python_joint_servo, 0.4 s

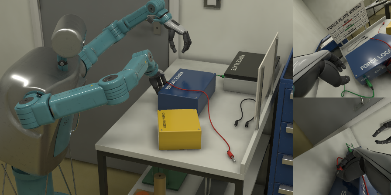R joints 128 -11 -90 76 84 -56 7, 535 220 35, 29 -5 -96, 15 99 0, 8, tips 17 36 124, 20 58 125, 4 60 125. L joints 145 76 -86 97 96 -81 21, 580 399 174, 8 -14 -99, -99 9 -9, 24, tips 15 -27 124, 21 -66 125, 4 -66 125. Torso joints 67. Base. Camera 902 -1639 929, -20 88 -43, 98 22 -2
right.servo_j([2.235, -0.198, -1.575, 1.331, 1.469, -0.971, 0.121])
right.gripper.move(0.008)
right.move_thumb(0.017, 0.036, 0.124)
right.move_index(0.020, 0.058, 0.125)
right.move_middle(0.004, 0.060, 0.125)
left.servo_j([2.526, 1.318, -1.502, 1.693, 1.674, -1.415, 0.370])
left.gripper.move(0.024)
left.move_thumb(0.015, -0.027, 0.124)
left.move_index(0.021, -0.066, 0.125)
left.move_middle(0.004, -0.066, 0.125)
torso.move(0.067)
base.move(0.000, 0.000, 0.000)

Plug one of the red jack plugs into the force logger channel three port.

right.servo_j([2.228, -0.192, -1.574, 1.305, 1.470, -0.972, 0.095])
right.gripper.move(0.000)
right.move_thumb(0.018, 0.061, 0.114)
right.move_index(0.020, 0.041, 0.118)
right.move_middle(0.004, 0.052, 0.122)
left.servo_j([2.525, 1.316, -1.503, 1.690, 1.674, -1.414, 0.370])
left.move_index(0.021, -0.067, 0.125)
left.move_middle(0.004, -0.067, 0.125)
